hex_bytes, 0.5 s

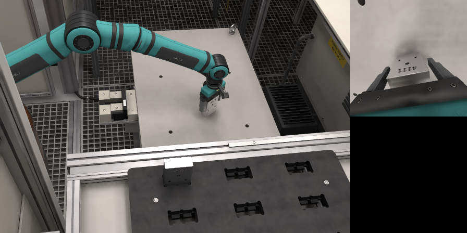R 234 1284 1168, 0 100 0, -73 0 -68, 98. Camera 1795, 5 76 64, 100 -6 0

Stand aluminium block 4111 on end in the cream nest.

7FE8037F38008008006FC
